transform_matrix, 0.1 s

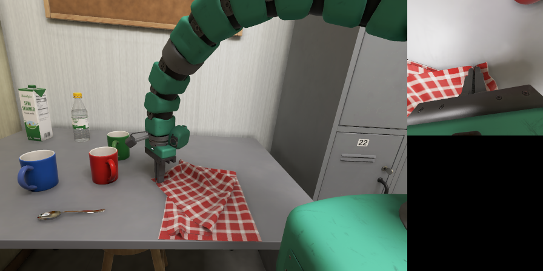R 524 375 16, 1 0 -100, 81 59 1, 3. Camera -80 302 362, 95 -9 -31, -7 -99 8
matrix: -0.592 0.806 0.012 0.524 0.806 0.592 0.000 0.375 -0.007 0.009 -1.000 0.016; gripper: 0.003

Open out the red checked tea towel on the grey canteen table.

matrix: -0.592 0.806 0.012 0.523 0.806 0.592 0.000 0.376 -0.007 0.009 -1.000 0.027
